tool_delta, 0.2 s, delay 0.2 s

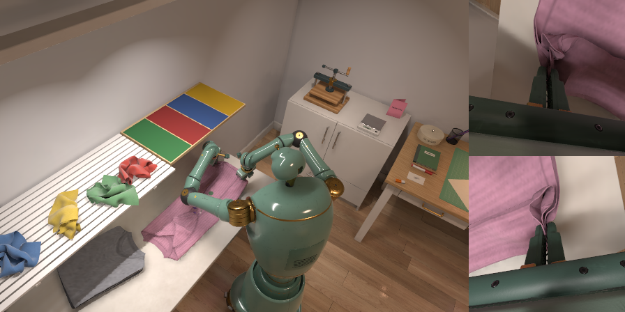R 168 1433 1272, -1 96 27, 72 -18 67, 4. L -2 1434 1391, 15 89 43, -39 45 -80, 4. Base. Camera 2302, 5 70 71, 100 -8 0

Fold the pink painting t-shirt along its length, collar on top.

R500492482494505482497 L497503481515497518499 B500500500
